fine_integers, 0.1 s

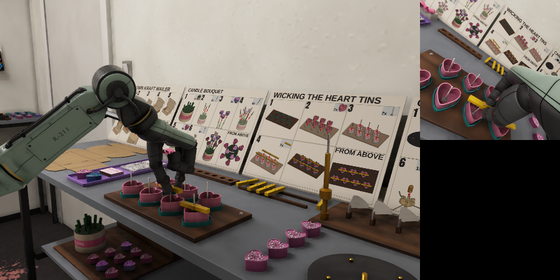R 456 -119 81, 6 0 -100, 99 -9 6, 0, tips 20 44 149, 21 70 151, 8 54 76, -13 52 67. Base. Camera -26 -736 329, 68 71 -19, 72 -70 0
45583,-11933,8103,22849,20880,690,0,1964,4396,14869,2133,7006,15053,846,5370,7566,-1344,5202,6709,0,0,0

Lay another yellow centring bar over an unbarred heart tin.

45554,-11913,7584,22850,20877,691,0,2121,5303,14591,2320,6166,14692,844,5368,7551,-1343,5211,6712,-11,2,0
